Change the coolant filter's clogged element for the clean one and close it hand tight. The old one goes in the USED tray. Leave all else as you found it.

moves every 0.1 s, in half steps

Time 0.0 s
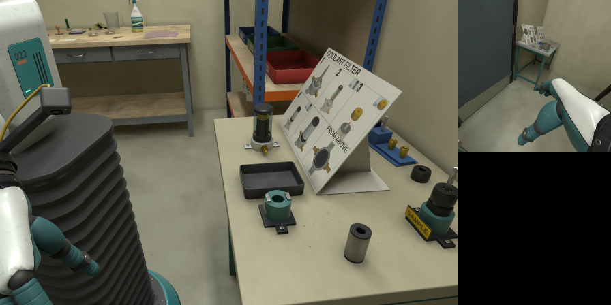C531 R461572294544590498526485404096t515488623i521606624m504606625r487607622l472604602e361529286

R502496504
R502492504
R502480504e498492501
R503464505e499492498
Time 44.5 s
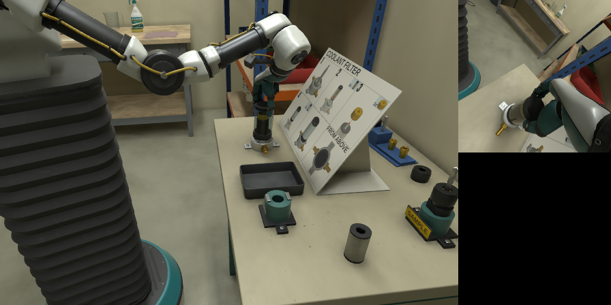C531 R523591462501600500460500592050t515513624i524578625m506578625r490542556l478541551e459550426

R495488498
R495488498
hold
hold
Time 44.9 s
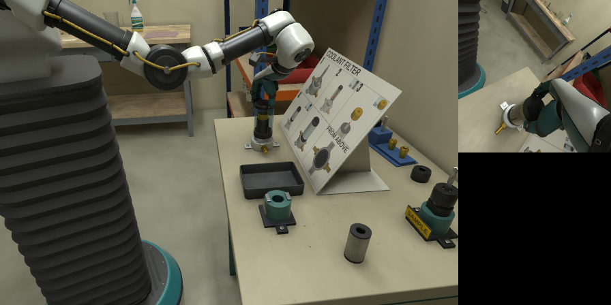C531 R523590462500600501455499589050t515513624i524578625m506578625r490542556l478541551e460549427

hold
hold
hold
R496494500
hold
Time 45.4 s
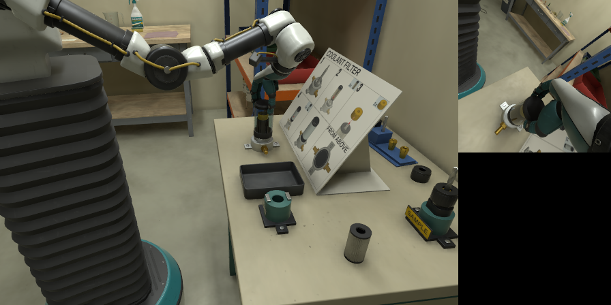C531 R523590462500600501455499590050t515513624i524578625m506578625r490542556l478541551e460549427

hold
hold
R496482502498502501500t502534492i499484497m500483495r500501499
R496468502500508500500t502531493i499485497m500485495
R498450501499520498500t502529494i499486498m500486496
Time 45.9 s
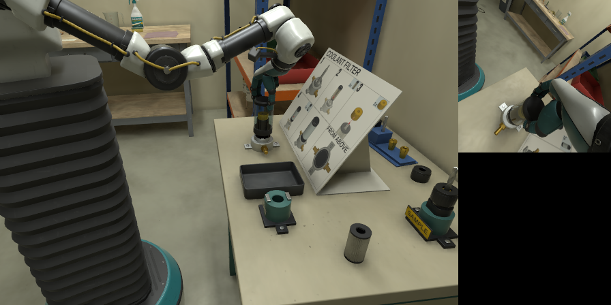C531 R523586462500600500458500591051t515513624i524578625m506579625r490542556l478541551e460549426

R497446499500532500500t502527495i498487498r500501500
R497438499500540500500t502526495i498488498m500487497
R496438500500540500500
R495436503500540500500t502525496m500488497
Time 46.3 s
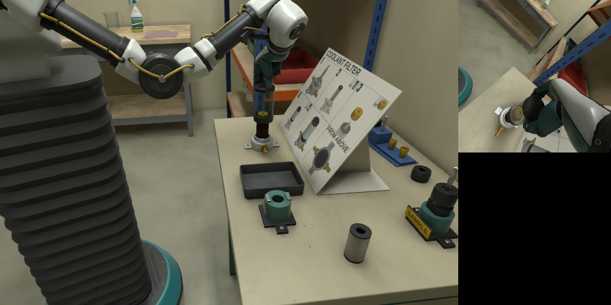C531 R523575462500600500483500598051t515513624i524578625m506579625r490543556l478541551e458553422

R494440510500538500500
R486452536502532499500
R475472568504520498500
R467504592t501524496i499489498
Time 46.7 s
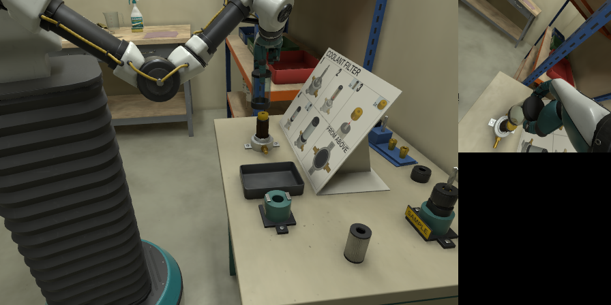C531 R520568470501600502501498600051t515512624i524578625m506579625r490543556l478541551e455555426

R465532597500498500500
R462554596498494501500
R460564588498492501500
R458574578498492501500
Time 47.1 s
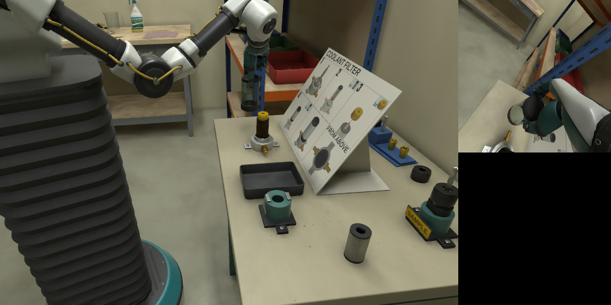C531 R513579488500600501498499600051t515512624i524578625m507579625r490543556l478541551e448558440

R459576567497494499500
R469576546499496498500
R481568525
R494544505
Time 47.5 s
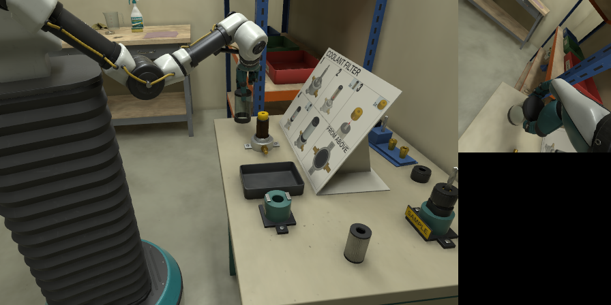C531 R508594496500600500495500600051t515512624i524578625m507579625r490543556l478541551e440561446

R496516502500500500500
R498498501
hold
hold
R496508502
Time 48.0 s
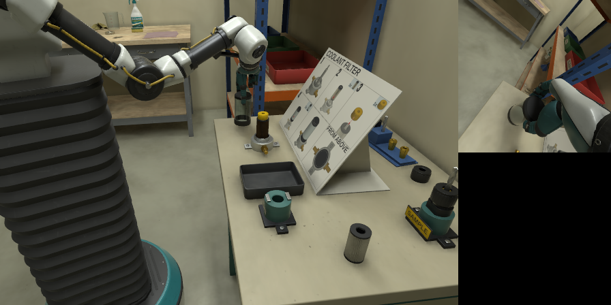C531 R508595496500600500495500600051t515512624i524578625m507579625r490543556l478541551e440561446

R498522501
R497528499
R498520501
R498510501
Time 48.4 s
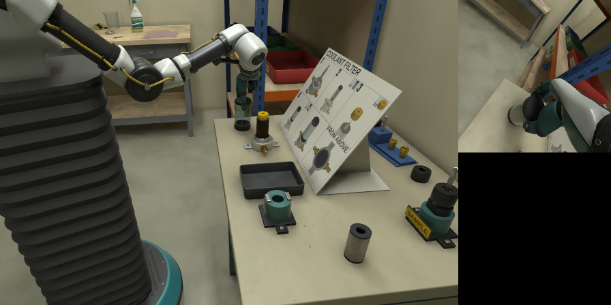C531 R508600496500600500495500600051t515512624i524578625m507579625r490543556l478541551e440562445

hold
hold
hold
Rt502524496
Rt502518498i498492499m500491498
